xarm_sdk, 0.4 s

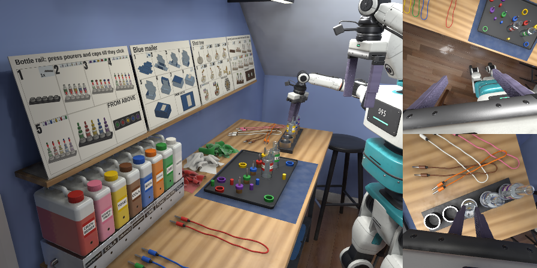R 284 -654 1017, 10 -14 -98, -81 -58 0, 25. L 331 173 1338, 0 0 -100, 0 -100 0, 128. Base. Camera 782 1085 1548, 2 -94 -34, -100 -2 0
right.set_servo_cartesian([284.2, -653.7, 1017.3, 179.9, -10.1, -54.3])
right.set_gripper_position(164)
left.set_servo_cartesian([330.7, 172.6, 1337.6, 179.9, 0.0, 0.1])
left.set_gripper_position(850)
base.move(0.0, 0.0, 0.0)

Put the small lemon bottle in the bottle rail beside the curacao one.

right.set_servo_cartesian([284.1, -653.7, 1016.3, 180.0, -10.2, -54.2])
right.set_gripper_position(290)
left.set_servo_cartesian([330.8, 172.4, 1337.7, 179.9, 0.0, 0.1])
